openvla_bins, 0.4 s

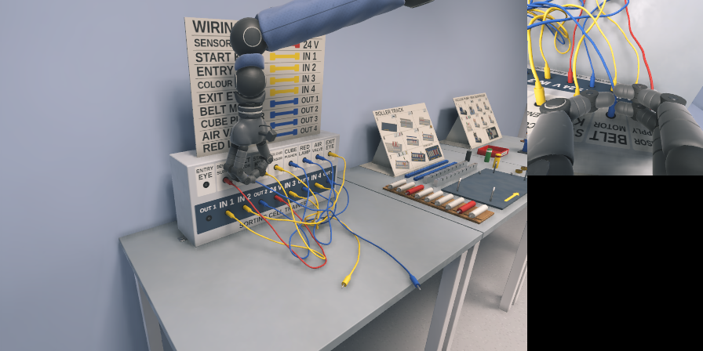R -37 13 861, -1 92 39, -72 26 -64, 0, tips 0 -12 158, 15 7 159, -15 10 160. Base. Camera 493, -1 -93 -36

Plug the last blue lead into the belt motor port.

128 128 128 128 128 128 0 128 129 127 128 127 127 128 127 128 128 128 128
